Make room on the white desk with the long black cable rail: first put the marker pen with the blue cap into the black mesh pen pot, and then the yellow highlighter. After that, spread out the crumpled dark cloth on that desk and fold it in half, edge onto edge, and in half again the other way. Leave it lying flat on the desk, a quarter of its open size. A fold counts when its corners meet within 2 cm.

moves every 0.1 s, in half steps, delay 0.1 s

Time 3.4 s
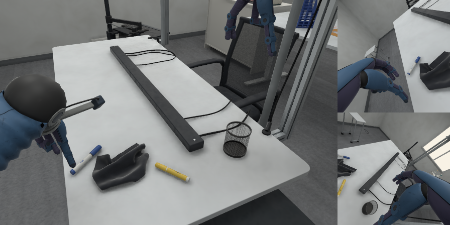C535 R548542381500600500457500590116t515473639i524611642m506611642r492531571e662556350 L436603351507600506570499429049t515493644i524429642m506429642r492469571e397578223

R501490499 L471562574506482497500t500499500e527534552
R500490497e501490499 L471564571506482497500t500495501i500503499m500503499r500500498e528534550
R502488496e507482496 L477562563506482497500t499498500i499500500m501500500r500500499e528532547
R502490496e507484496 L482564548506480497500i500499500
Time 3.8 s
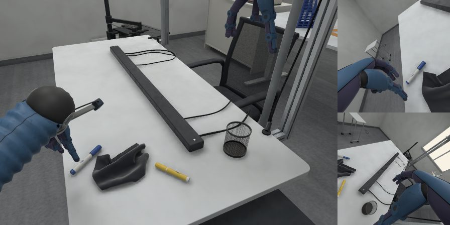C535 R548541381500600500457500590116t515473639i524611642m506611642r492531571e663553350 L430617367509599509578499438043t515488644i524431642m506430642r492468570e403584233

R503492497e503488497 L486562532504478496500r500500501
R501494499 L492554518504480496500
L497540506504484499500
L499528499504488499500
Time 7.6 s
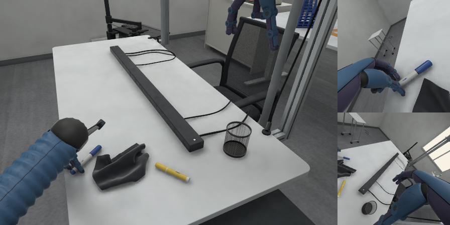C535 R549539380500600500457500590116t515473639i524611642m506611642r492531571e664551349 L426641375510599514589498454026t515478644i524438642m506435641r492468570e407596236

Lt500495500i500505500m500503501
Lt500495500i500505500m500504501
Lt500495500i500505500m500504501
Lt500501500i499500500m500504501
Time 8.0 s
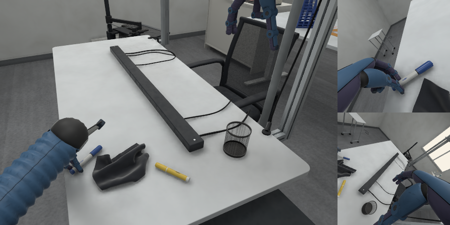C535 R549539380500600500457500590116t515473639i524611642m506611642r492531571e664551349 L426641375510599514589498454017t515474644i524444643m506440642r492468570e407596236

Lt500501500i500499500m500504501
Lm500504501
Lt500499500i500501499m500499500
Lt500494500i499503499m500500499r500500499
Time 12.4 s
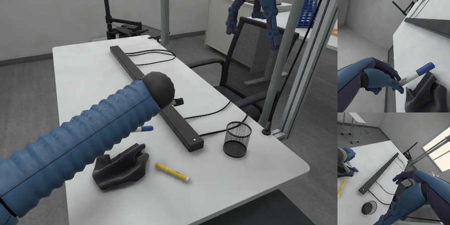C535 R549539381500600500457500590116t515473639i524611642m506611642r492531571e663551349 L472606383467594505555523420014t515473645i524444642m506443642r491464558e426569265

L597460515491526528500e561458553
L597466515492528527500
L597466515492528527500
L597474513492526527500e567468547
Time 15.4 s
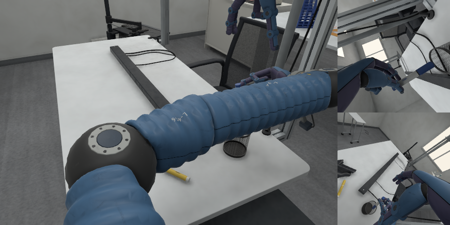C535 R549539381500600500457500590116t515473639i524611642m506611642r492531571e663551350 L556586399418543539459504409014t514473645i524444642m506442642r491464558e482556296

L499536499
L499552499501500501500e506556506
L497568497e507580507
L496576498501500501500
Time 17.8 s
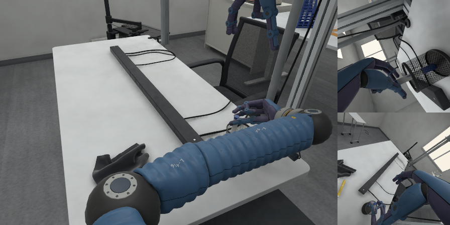C535 R549539381500600500457500590116t515473639i524611642m506611642r492531571e663551350 L557609399418542538459503409040t515486645i524431642m506431642r491469570e483579297

L478452480492502486500e468490492
L453466476486502477500e445502483
L437478474484502471500e429518474
L424486475483502467500e419524467
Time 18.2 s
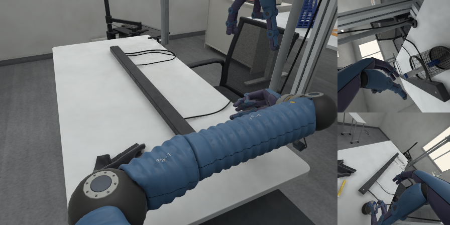C535 R549539381500600500457500590116t515473639i524611642m506611642r492531571e663551350 L551602394425555536458502409044t515488645i524429642m506429642r491469571e471578293

L419492475480502467500e422534464
L417492477480502467500e423536460
L417496477481504466500e422536455
L417502477481504466500
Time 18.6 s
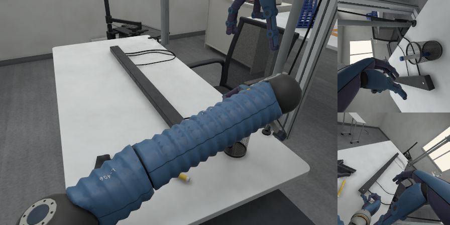C535 R549539381500600500457500590116t515473639i524611642m506611642r492531571e663551349 L535602389441576528456500410044t515488645i524429642m506429642r491469571e453584284

R500496497 L414512476478502465500
L416524478480502467500
L416532478480504467500
L417538477480504467500
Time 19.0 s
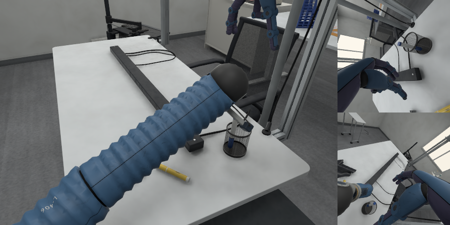C535 R549539381500600500457500590116t515473639i524611642m506611642r492531571e663551349 L519607384463591518453498412044t515488645i524429642m506429642r491469571e439594273

L416540478481502466500e451550445
L419544478481502466500
L420546479480504467500
L434552483481504468500
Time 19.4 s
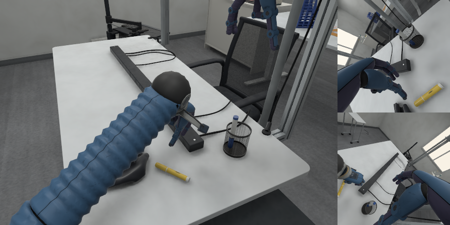C535 R549539381500600500457500590116t515473639i524611642m506611642r492531571e663551349 L503617379487599505450497413044t515488645i524429642m506429642r491469571e429604262

L447556487482502470500
L465558492484502474500
L480554497488502478500
L493542498492502486500
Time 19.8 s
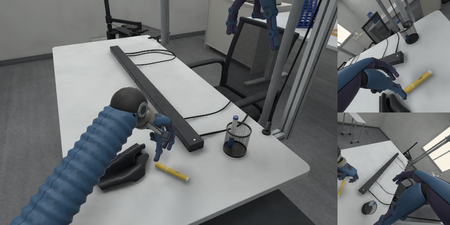C535 R549539381500600500457500590116t515473639i524611642m506611642r492531571e663551349 L494630377507599492448497415044t515488645i524429642m506429642r491469571e428614256

L496528498495500491500
L499510499497500494500
hold
hold
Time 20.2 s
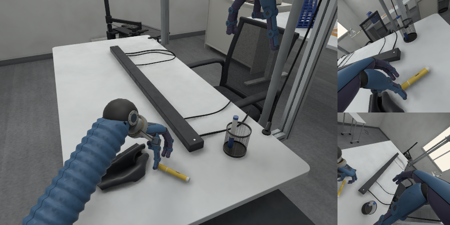C535 R549539381500600500457500590116t515473639i524611642m506611642r492531571e663551349 L494635376514598489447497415044t515488645i524429642m506429642r491469571e429617255

hold
hold
hold
L501498499
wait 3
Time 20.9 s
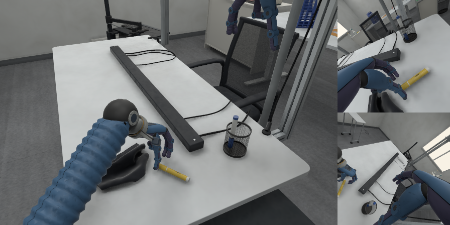C535 R549539381500600500457500590116t515473639i524611642m506611642r492531571e663551349 L494635377514598489447497415044t515488645i524429642m506429642r491469571e429617255

L497500497
L497508497
L497516497
L497518497i500502500m500502500
L497518497t500496500i500506500m500506500
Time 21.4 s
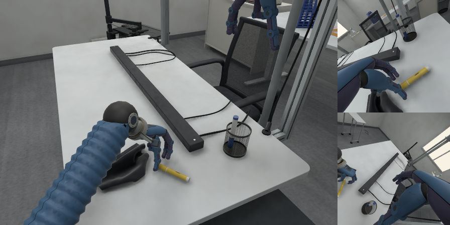C535 R549539381500600500457500590116t515473639i524611642m506611642r492531571e663551349 L494638377514598489447497415044t515488645i524429642m506429642r491469571e429619254

L497514497e503504500
L500508497t500496500i500506500m500506500
L500502497t500496500i500506500m500506500
Lt500496500i500506500m500506500
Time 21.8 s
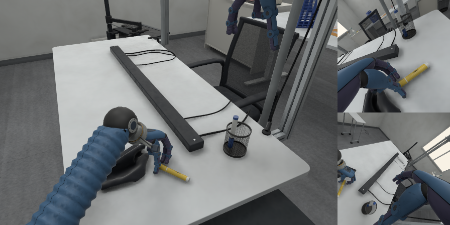C535 R549539381500600500457500590116t515473639i524611642m506611642r492531571e664551349 L494641376514598489447498415032t515483645i524437642m506437642r491469571e429619254

Lt500496500i500506500m500505500
Lt500496500i500506500m500505500
Lt500496500i500506500m500505500
Lt500496500i500506500m500504501
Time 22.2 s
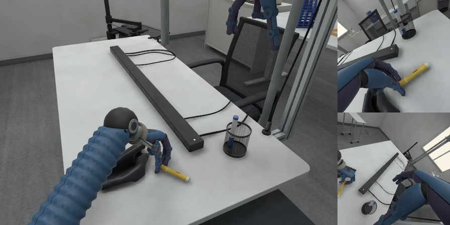C535 R549539381500600500457500590116t515473639i524611642m506611642r492531571e663551349 L494641376514598489447498415019t515478645i524445643m507444642r491469571e429619254

Lt499500500i500501500m500504501
Li499502499m499500500
L499498499t500494500i499504498m500501499r500500499
L499492499t501488500i499506498m500503498r500500496
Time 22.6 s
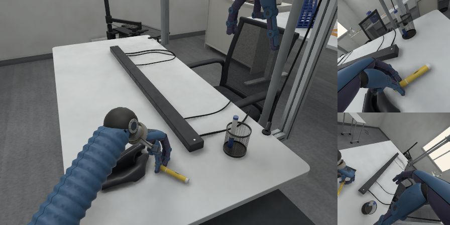C535 R549539381500600500457500590116t515473639i524611642m506611642r492531571e663551349 L494641376514598489447498415017t514479645i524447642m506447642r491469571e429619254

L500482497t501486500i499506498m500504498
L502464496r500500496
R499496496 L502450496i498508497m499506497r500499496
L500442497
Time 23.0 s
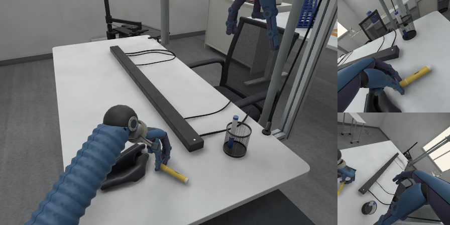C535 R549539381500600500457500590116t515473639i524611642m506611642r492531571e663551349 L494637376513598489447498415014t514476644i524448643m506446642r491468566e428617255

L501444499t502488500r500499497
L501454499m500506498r500499497
L500470497
L497484497r500499497
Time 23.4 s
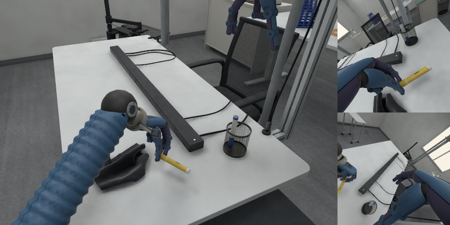C535 R549539381500600500457500590116t515473639i524611642m506611642r492531571e663551349 L494627376514598489447498415014t515476644i524448643m506447642r491467561e428613257

hold
Lr500498498
hold
hold
L507486499503502503500
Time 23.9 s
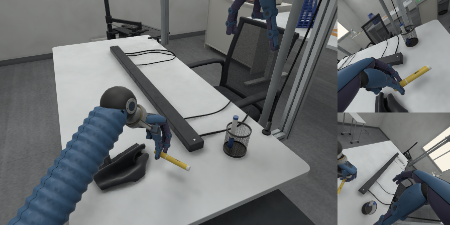C535 R549539381500600500457500590116t515473639i524611642m506611642r492531571e663551349 L494626376514598489447498415014t515476644i524448643m506447642r491465558e428613257

L518472502508504506500
L532452505512508510500
L545436507518510513500e512466527
L556420510525512518500
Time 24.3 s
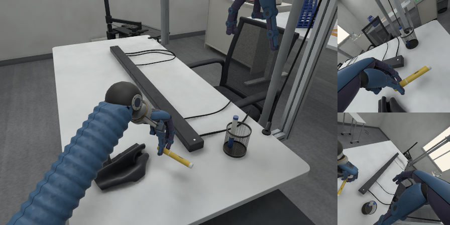C535 R549539381500600500457500590116t515473639i524611642m506611642r492531571e663551349 L499620378508600495444500417014t515476644i524448643m506447642r491464558e429608260

L565408513528512521500
L568406513529514522500
L568404513529514522500
L568404513529514522500
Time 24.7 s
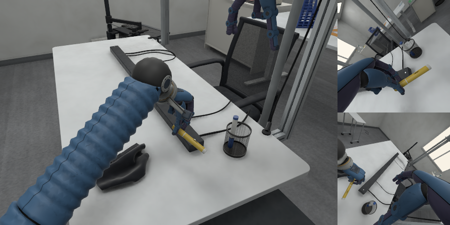C535 R549539381500600500457500590116t515473639i524611642m506611642r492531571e663551349 L511602382493599515436507424014t515476644i524448643m506447642r491464558e434597268

L568406513528514521500
L568418513528516521500e532450536
L568430513529516522500
L566450512529514522500
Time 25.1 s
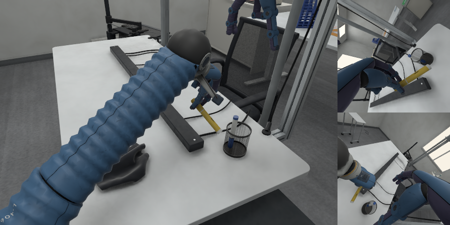C535 R549539381500600500457500590116t515473639i524611642m506611642r492531571e663551349 L525583387480591535427510433014t515476644i524448643m506447642r491464558e440586276

L568472513531514521500
L565492513531516521500
L566504515529516522500
L566510515530514523500
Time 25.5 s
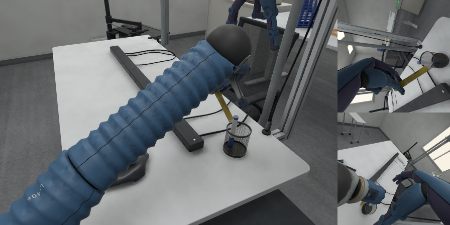C535 R549539381500600500457500590116t515473639i524611642m506611642r492531571e663551349 L539579392472578556418511444014t515476644i524448643m506447642r491464558e446584280

L566514515532514522500
L565514513531516521500e529510516
L562512513529516522500
L558510511526514519500
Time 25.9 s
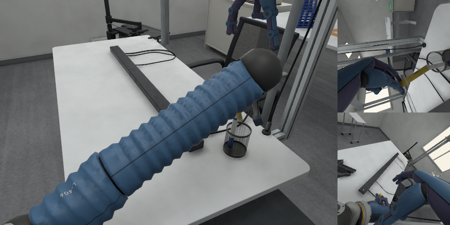C535 R549539381500600500457500590116t515473639i524611642m506611642r492531571e663551350 L553581396467558574411508455014t515476644i524448643m506447642r491464558e452586284

L548510510521510516500
L534506507517508512500
L523502503513506507500
L508500500
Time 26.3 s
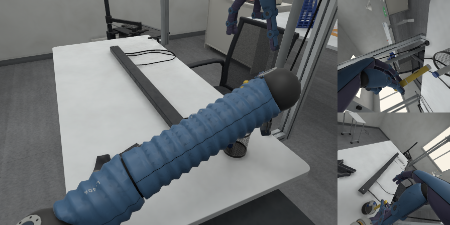C535 R549539381500600500457500590116t515473639i524611642m506611642r492531571e663551350 L562582399467543584408504462014t515476644i524448643m506447642r491464558e456588286

hold
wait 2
L500496497
L500500497
L499508496
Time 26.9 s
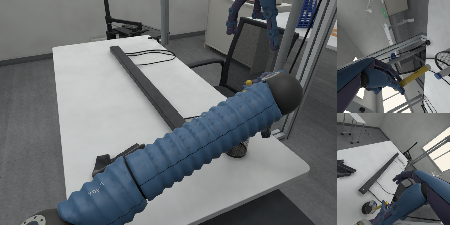C535 R549539381500600500457500590116t515473639i524611642m506611642r492531571e663551349 L563583400468542585407504463014t515476644i524448643m506447642r491464558e457588286

L499524496501500501500
L500540494503500500500
L500556492504500502500
L500570492506500500500
